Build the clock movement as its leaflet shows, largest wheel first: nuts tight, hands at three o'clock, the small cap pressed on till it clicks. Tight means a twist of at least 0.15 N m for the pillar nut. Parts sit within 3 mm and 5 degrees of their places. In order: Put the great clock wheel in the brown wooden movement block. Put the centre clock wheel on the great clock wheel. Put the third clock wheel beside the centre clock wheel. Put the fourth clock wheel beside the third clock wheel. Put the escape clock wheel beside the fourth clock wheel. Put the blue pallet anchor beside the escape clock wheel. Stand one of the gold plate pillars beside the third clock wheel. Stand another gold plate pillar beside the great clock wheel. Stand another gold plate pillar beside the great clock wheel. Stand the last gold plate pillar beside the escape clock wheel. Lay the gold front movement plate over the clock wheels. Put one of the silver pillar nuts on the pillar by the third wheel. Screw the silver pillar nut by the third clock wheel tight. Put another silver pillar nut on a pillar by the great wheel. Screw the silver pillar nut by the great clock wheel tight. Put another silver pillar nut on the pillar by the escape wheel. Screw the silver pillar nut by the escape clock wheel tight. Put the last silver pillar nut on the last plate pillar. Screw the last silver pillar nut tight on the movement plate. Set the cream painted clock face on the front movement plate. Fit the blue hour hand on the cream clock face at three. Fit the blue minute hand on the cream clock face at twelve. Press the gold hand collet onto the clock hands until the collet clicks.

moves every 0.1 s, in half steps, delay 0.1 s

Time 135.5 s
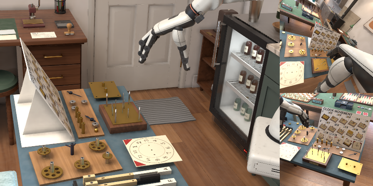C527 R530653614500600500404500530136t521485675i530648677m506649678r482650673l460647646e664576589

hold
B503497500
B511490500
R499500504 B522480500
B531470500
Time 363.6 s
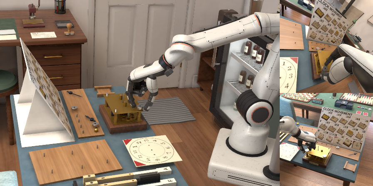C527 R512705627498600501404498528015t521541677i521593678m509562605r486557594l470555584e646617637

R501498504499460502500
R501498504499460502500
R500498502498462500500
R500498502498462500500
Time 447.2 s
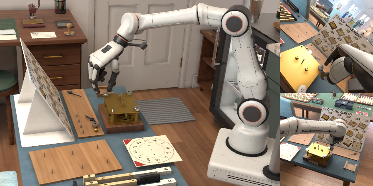C527 R474704655499600498415498447015t521541677i522593678m509561605r486557594l469555585e596620645

R546496460
R545498497
R514498540
R478498561
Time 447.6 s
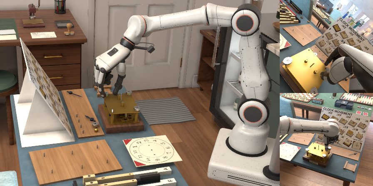C527 R482704650498600499415498447015t521540677i522592678m509561605r486557594l469555585e604617641

R459500541
R460506504i499498500
R490500461
R526498440
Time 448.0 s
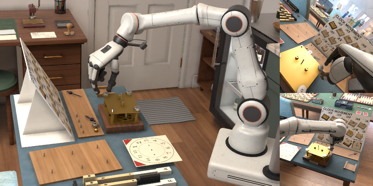C527 R474704655499600499415498447015t521541677i521593678m509561605r486557594l469555585e596620645

R545494458
R543498498
R514498540
R480500559
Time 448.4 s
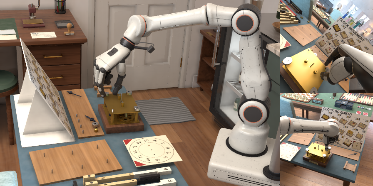C527 R481704649498600500415498447015t521540677i521592678m509561605r486557594l469555585e604617641

R473500533501500496500
R491506488502500493500
R501502471
R503502487
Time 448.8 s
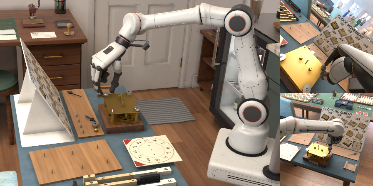C527 R478704653501600500416500446015t521540677i521592678m509561605r486557594l469555585e599619643

hold
R502500501500500500500
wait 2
Rt500505500i501495500
Ri501494500
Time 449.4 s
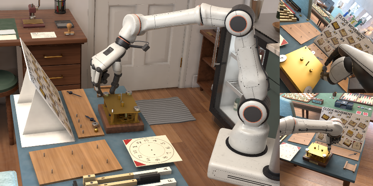C527 R478705652501600500415501447015t521541677i521592678m509561605r486557594l469555585e599619643

Rt500505500
Rt500505500i500499500
hold
Rt500504498i501493498
